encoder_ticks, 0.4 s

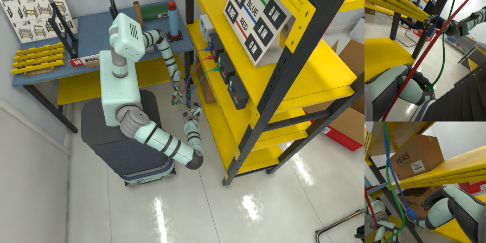R joints 62 49 -93 105 96 25 25, 421 20 725, -22 91 -34, 97 25 2, 25, tips 13 20 105, 17 58 105, 3 58 106. L joints 65 58 -111 91 -1 42 107, 318 137 633, -71 -61 -36, -71 65 28, 9, tips 13 -28 104, 19 -49 106, 4 -50 105. Torso joints 160. Base. Camera 229 -717 1829, 8 50 -86, 97 -23 -5
2748,2602,994,3241,3139,2329,2338,25,13,20,105,17,58,105,3,58,106,2782,2705,783,3080,2042,2526,3263,9,13,-28,104,19,-49,106,4,-50,105,160,0,0,2048

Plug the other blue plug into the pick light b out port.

2736,2579,991,3254,3213,2389,2221,25,13,20,105,17,58,105,3,58,106,2782,2705,784,3080,2042,2526,3263,0,14,-47,97,17,-36,101,4,-44,102,160,0,0,2048
